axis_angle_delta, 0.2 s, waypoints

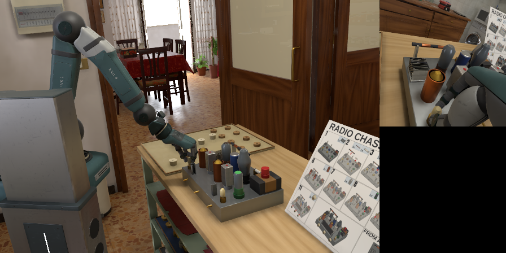R 183 -389 908, 33 -6 -94, -19 -98 -1, 4, tips 15 32 124, 16 57 125, 6 45 63. Base. Camera -944 -660 1422, 92 21 -32, 20 -98 -8

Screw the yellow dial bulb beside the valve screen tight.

position: 0.0 0.0 0.0; gripper: 0.0; thumb: 0.0 0.0 -0.1; index: 0.1 0.0 -0.1; middle: 0.0 0.0 0.1
base: 0.0 0.0 0.0
